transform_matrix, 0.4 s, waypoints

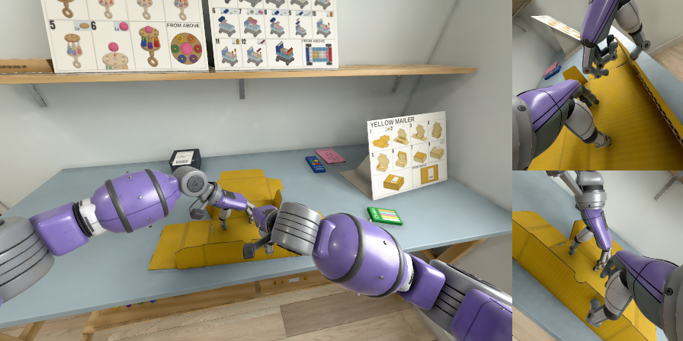R 471 -52 51, 7 1 -100, 98 21 7, 30, tips 16 16 107, 16 78 107, 6 43 74, -10 40 66. L 550 20 18, 0 2 -100, -27 96 1, 73, tips 15 -9 126, 21 -94 126, 2 -100 125, -12 -97 122. Base. Head -6 35. Camera 191 -9 479, 81 -8 -58, -10 -100 0
right matrix: -0.207 0.976 0.068 0.471 0.978 0.207 0.014 -0.052 0.000 0.069 -0.998 0.051; gripper: 0.030; thumb: 0.016 0.016 0.107; index: 0.016 0.078 0.107; middle: 0.006 0.043 0.074; ring: -0.010 0.040 0.066
left matrix: -0.963 -0.269 0.004 0.550 -0.268 0.963 0.015 0.020 -0.008 0.013 -1.000 0.018; gripper: 0.073; thumb: 0.015 -0.009 0.126; index: 0.021 -0.094 0.126; middle: 0.002 -0.100 0.125; ring: -0.012 -0.097 0.122
base: 0.000 0.000 0.000
head: -0.098 0.619

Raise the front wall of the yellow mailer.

right matrix: -0.206 0.976 0.068 0.479 0.979 0.205 0.015 -0.052 0.000 0.069 -0.998 0.051; gripper: 0.028; thumb: 0.015 0.018 0.106; middle: 0.006 0.043 0.073; ring: -0.010 0.040 0.065
left matrix: -0.963 -0.267 -0.020 0.547 -0.268 0.962 0.050 0.024 0.006 0.053 -0.999 0.004; gripper: 0.077; thumb: 0.015 -0.003 0.126; index: 0.021 -0.093 0.126; middle: 0.004 -0.098 0.126
